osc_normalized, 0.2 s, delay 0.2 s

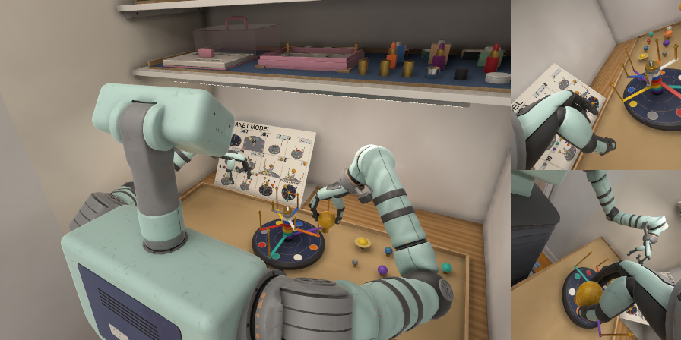R 439 -110 213, -1 0 -100, -12 99 0, 38, tips 12 13 104, 20 63 105, 5 64 105. L 531 235 196, -9 -15 -99, -87 50 0, 32, tips 13 -9 105, 13 -69 105, 5 -36 63. Base. Camera -220 -345 737, 72 50 -48, 54 -84 -6

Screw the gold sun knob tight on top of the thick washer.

[0.087, 0.199, 0.020, -0.013, 0.000, 0.105, 0.43, 0.000, 0.000, 0.000, 0.000, 0.000, 0.000, 0.000, 0.000, 0.000, 0.000, 0.000, 0.000, 0.000, 0.000, 0.000, 0.21, 0.000, 0.000, 0.000, 0.000, 0.000, 0.000, 0.000, 0.000, 0.000, 0.000, 0.000, 0.000]
